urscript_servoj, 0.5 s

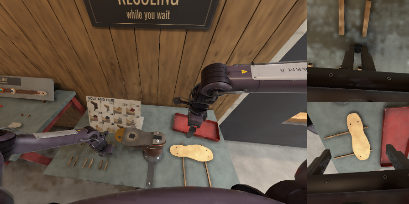R joints 129 50 -126 128 -72 16 93, 381 -203 349, 0 0 -100, 94 -34 0, 110. L joints 70 50 -123 90 -41 -13 -62, 383 292 14, 0 0 -100, -18 -98 0, 13. Torso joints 850. Base. Camera 134 -6 800, 68 -5 -74, -7 -100 0
servoj([2.2540, 0.8658, -2.1975, 2.2382, -1.2511, 0.2830, 1.6288]) # right
rq_move(0) # right
servoj([1.2161, 0.8768, -2.1387, 1.5712, -0.7216, -0.2220, -1.0859]) # left
rq_move(225) # left
set_torso([0.850])
set_base([0.000, 0.000, 0.0000])

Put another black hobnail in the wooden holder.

servoj([1.2116, 0.8730, -2.1395, 1.5681, -0.7162, -0.2225, -1.0857]) # left
rq_move(181) # left
